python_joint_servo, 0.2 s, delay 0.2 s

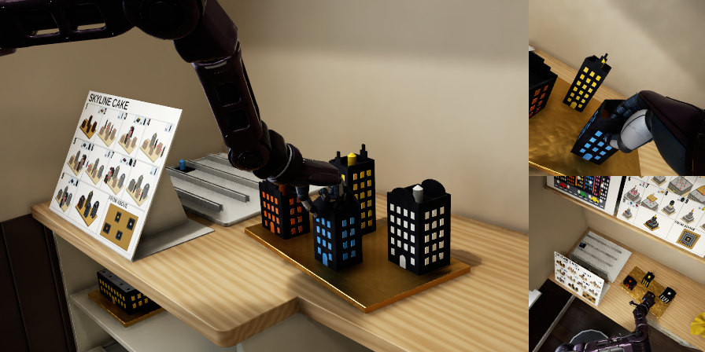R joints 71 117 -133 94 -10 -34 152, 98 -679 116, 16 -23 -96, 13 -96 25, 18, tips 13 24 104, 20 55 105, 6 54 105, -8 34 54, -18 34 47. Torso joints 771. Base. Camera -797 -377 486, 93 -21 -31, -24 -97 -8
arm.servo_j([1.238, 2.050, -2.313, 1.634, -0.177, -0.589, 2.655])
arm.gripper.move(0.018)
arm.move_thumb(0.013, 0.024, 0.104)
arm.move_index(0.020, 0.055, 0.105)
arm.move_middle(0.006, 0.054, 0.105)
arm.move_ring(-0.008, 0.034, 0.054)
arm.move_little(-0.018, 0.034, 0.047)
torso.move(0.771)
base.move(0.000, 0.000, 0.000)

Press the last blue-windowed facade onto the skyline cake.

arm.gripper.move(0.024)
arm.move_thumb(0.013, 0.021, 0.104)
arm.move_index(0.020, 0.058, 0.105)
arm.move_middle(0.006, 0.057, 0.105)
arm.move_little(-0.017, 0.033, 0.050)
